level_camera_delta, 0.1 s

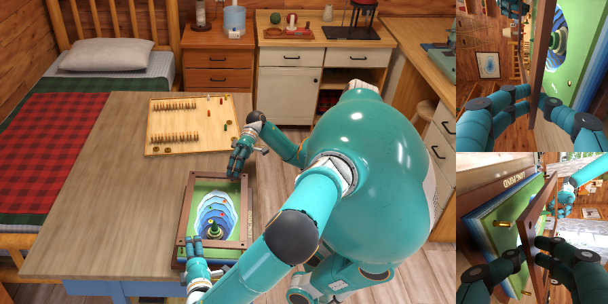R 20 831 928, -35 31 -88, -9 -95 -30, 3, tips 0 -10 145, 12 10 146, -12 10 146. L -91 828 644, -18 19 97, 2 98 -19, 2, tips 0 11 146, 12 -8 146, -12 -8 146. Base. Camera 1765, 0 62 78, 100 0 0

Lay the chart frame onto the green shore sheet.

R499505500500500499497t500525486i500482492m500482492 L500506501500499499498t500475486i500514494m500521489 B500500500
